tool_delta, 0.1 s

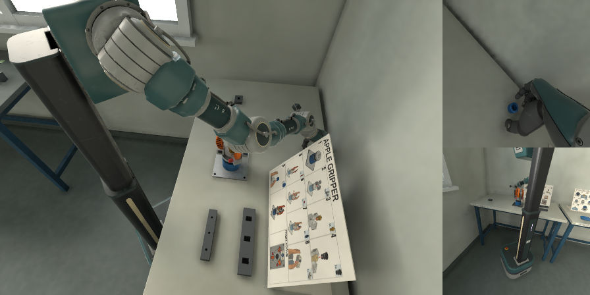R 390 834 640, 0 100 0, 99 0 12, 33, tips 15 14 124, 15 79 125, 7 44 74, -10 40 66, -21 39 60. Base. Camera 1653, -1 79 61, 100 1 0

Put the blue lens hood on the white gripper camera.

R500500500500500500494t500504500i500495500m500500500r500500500l501500499 B500500500
